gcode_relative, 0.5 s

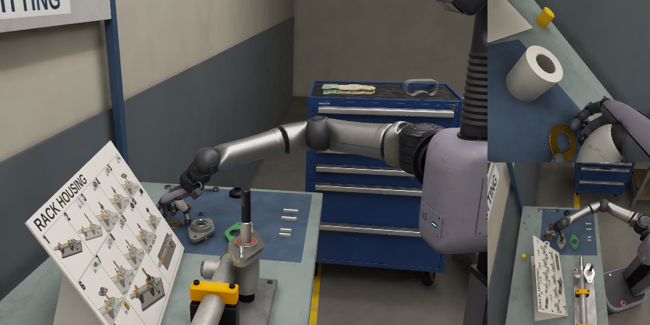R 621 -383 -1, 0 0 -100, 93 -37 0, 22, tips 13 15 91, 14 62 92, 5 37 55, -8 35 49. Base. Camera 593 850 572, -12 -94 -31, -99 13 -1

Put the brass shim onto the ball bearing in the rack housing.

G91 G1 X-0.7 Y-0.3 Z20.5 A0.0 B0.0 C0.0 S7.5
